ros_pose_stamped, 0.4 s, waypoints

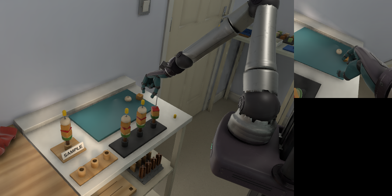R 501 -191 89, 10 30 -95, 95 -32 0, 24, tips 15 20 124, 15 74 125, 7 43 74, -10 40 66, -22 40 59. Camera 158 738 710, 29 -78 -55, -91 -40 9
pose: {position: {x: 0.5007, y: -0.1909, z: 0.0891}, orientation: {x: -0.803, y: -0.574, z: -0.129, w: 0.092}}
gripper: {position: 0.0238}
thumb: {thumb_x: 0.0151, thumb_y: 0.0197, thumb_z: 0.1239}
index: {index_x: 0.0151, index_y: 0.0737, index_z: 0.1252}
middle: {middle_x: 0.0067, middle_y: 0.0431, middle_z: 0.0738}
ring: {ring_x: -0.0098, ring_y: 0.0400, ring_z: 0.0660}
little: {little_x: -0.0217, little_y: 0.0396, little_z: 0.0593}

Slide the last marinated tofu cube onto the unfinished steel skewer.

pose: {position: {x: 0.5598, y: -0.2349, z: 0.0591}, orientation: {x: -0.730, y: -0.665, z: -0.116, w: 0.104}}
gripper: {position: 0.0239}
thumb: {thumb_x: 0.0153, thumb_y: 0.0199, thumb_z: 0.1240}
middle: {middle_x: 0.0067, middle_y: 0.0432, middle_z: 0.0739}
ring: {ring_x: -0.0098, ring_y: 0.0400, ring_z: 0.0662}
little: {little_x: -0.0215, little_y: 0.0396, little_z: 0.0594}
